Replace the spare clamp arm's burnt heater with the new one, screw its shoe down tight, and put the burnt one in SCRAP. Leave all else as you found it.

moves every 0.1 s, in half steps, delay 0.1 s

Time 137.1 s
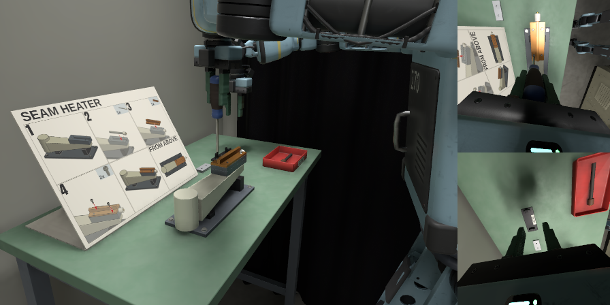C519 R506562523500600500589500454035e582495518 L495537437499600500581500442029e511489362

L504500500502388500500
L504500500502388500500
L506500503502388500500
L506500503502386500500e502490502
L504500504502388498500
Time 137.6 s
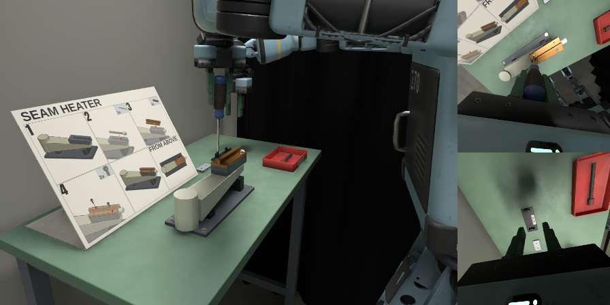C519 R506562523500600500589500454035e582495518 L497537437499600500591501542029e511489362

L502500504502388498500
L502502504500388498500
L501500506500388500500
L499500506502388500500
L499500506502388500500
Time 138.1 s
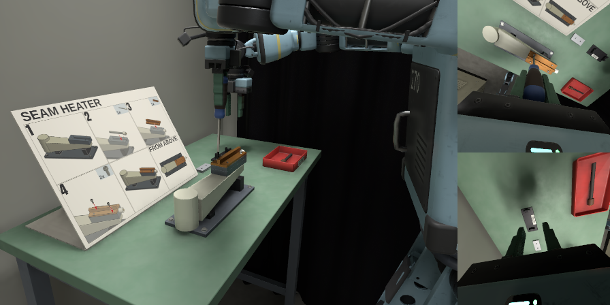C519 R506562523500600500589500454035e582495518 L497537439500600500508500600029e512487363

L498500504502388500500
L498500504500394500500
L498502504500426498500
L498504502500464498500
L498510500502486500500
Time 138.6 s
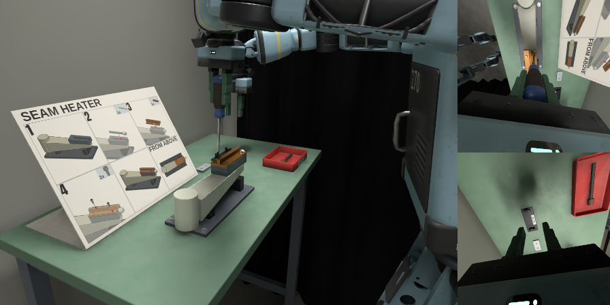C519 R506562523500600500589500454035e582495518 L497538440500600500425500566029e513486365

L500514500
L500510500
hold
hold
hold
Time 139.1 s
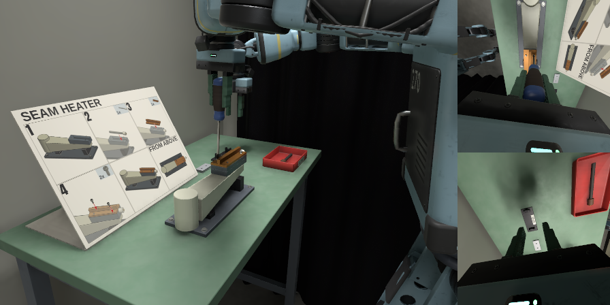C519 R506562523500600500589500454035e582495518 L497539440499600500421499561029e512487364

L498506496
L497506494
L493506491
L493506491
hold
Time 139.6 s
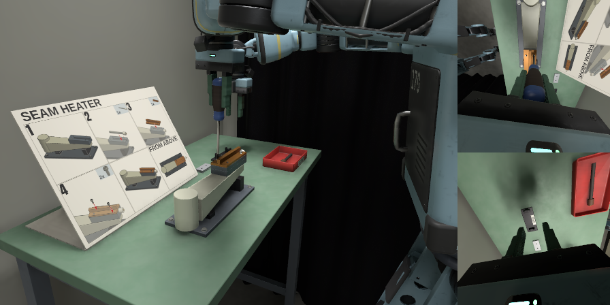C519 R506562523500600500589500454035e582495518 L496539439500600502421499561029e512487363

hold
hold
L498506500
hold
hold
L498506498498500502500
